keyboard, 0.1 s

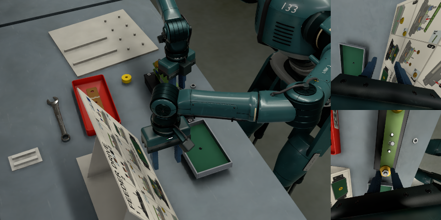R 17 1016 1161, 1 100 0, 72 -1 69, 26. L -16 971 830, 0 100 1, -93 0 -38, 50. Base. Camera 1128, -1 69 72, 100 2 0

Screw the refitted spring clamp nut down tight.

R> q1 z5
